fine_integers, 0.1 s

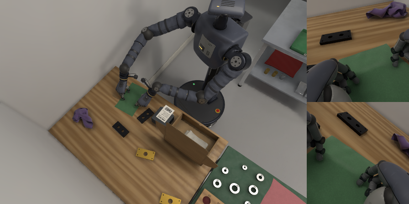R 676 -176 16, -7 12 -99, 88 48 -1, 33, tips 15 14 124, 15 80 126, 6 43 74, -10 40 66, -21 39 60. L 626 -77 15, 18 -44 -88, -92 -39 1, 34, tips 15 -14 125, 15 -80 126, 6 -44 75, -10 -40 66, -21 -39 59. Base. Camera 854 594 1386, -21 -40 -89, -84 55 -5
67581,-17636,1555,-15371,-25956,-1003,3324,1496,1354,12424,1531,8045,12572,622,4311,7401,-976,4001,6606,-2134,3909,5963,62609,-7696,1530,23405,-15477,5788,3353,1504,-1359,12451,1514,-8033,12561,612,-4391,7463,-991,-3999,6604,-2140,-3884,5932,0,0,0

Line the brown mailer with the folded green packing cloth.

67595,-17644,1234,-15370,-25957,-1006,3309,1507,1374,12421,1534,8057,12572,620,4312,7412,-979,3983,6645,-2115,3909,5977,62625,-7706,1312,23400,-15480,5794,3336,1515,-1375,12449,1517,-8040,12560,610,-4390,7472,-997,-3998,6616,-2117,-3885,5933,1,0,0
